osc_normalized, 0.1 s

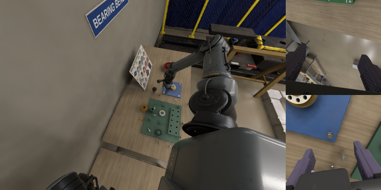R 196 -639 952, 0 0 -100, -59 81 0, 72. L 200 188 1239, -53 37 -76, -15 -93 -35, 94. Base. Head -66 60. Camera 187 -61 1764, 20 -45 -87, -91 -41 0

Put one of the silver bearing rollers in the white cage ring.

[0.044, 0.067, -0.035, 0.000, 0.000, 0.000, -0.54, 0.000, 0.000, 0.000, 0.000, 0.000, 0.000, -1.00, 0.000, 0.000, 0.000, 0.000, 0.000]
